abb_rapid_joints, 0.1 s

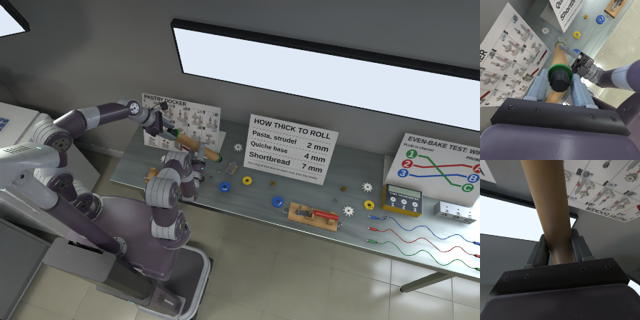R joints -7 20 83 84 -2 -110 -29, 478 -129 247, 96 15 22, -3 88 -47, 44. L joints -25 2 15 101 27 40 122, 429 -53 401, 25 -44 -86, -90 -42 -5, 45. Torso joints 837. Base. Camera -223 -564 1474, 48 16 -86, 28 -96 -2
T_ROB_R: MoveAbsJ [-7.4,19.6,83.4,83.7,-1.7,-109.5,-28.9], vmax, fine, tool0;
T_ROB_R: g_MoveTo 43.5;
T_ROB_L: MoveAbsJ [-24.9,2.4,14.7,100.9,26.9,39.5,121.6], vmax, fine, tool0;
T_ROB_L: g_MoveTo 44.8;
Set_torso [837.5];
Set_base [0.0,0.0,0.0];

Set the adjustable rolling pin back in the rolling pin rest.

T_ROB_R: MoveAbsJ [-7.4,19.5,83.4,83.7,-1.7,-109.6,-28.9], vmax, fine, tool0;
T_ROB_R: g_MoveTo 33.3;
T_ROB_L: MoveAbsJ [-24.8,2.0,15.2,100.8,27.2,39.4,115.4], vmax, fine, tool0;
